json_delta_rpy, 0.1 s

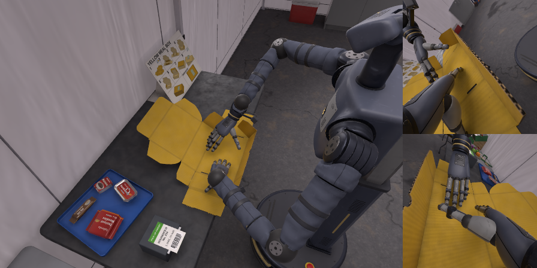R 489 -33 794, 0 0 -100, 51 86 0, 82, tips 106 45 79, 25 136 106, 4 150 105, -16 136 106, -36 114 95. L 456 163 748, 24 -1 -97, 1 100 -1, 96, tips -16 28 105, 29 -144 96, 5 -153 102, -18 -143 100, -34 -118 92. Base. Camera 260 770 1759, 28 -62 -73, -92 -38 -3

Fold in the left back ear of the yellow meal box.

{"right": {"grip": 1.00, "thumb": {"thumb_x": -2.1, "thumb_y": -8.5, "thumb_z": 3.1}}}
